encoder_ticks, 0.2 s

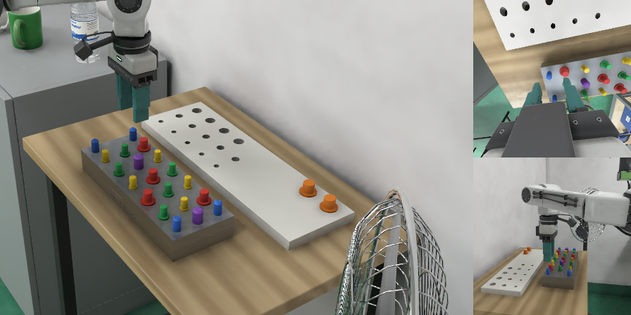R joints -80 82 86 115 -84 -97 -34, 685 152 917, 0 0 -100, 0 -100 0, 45. Torso joints 355. Base. Camera 120 -882 1560, 52 66 -54, 80 -59 5
1133,2978,3027,3355,1095,945,1662,45,355,0,0,2048

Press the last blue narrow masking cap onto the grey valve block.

1179,2974,2967,3365,1069,885,1611,81,356,0,0,2048
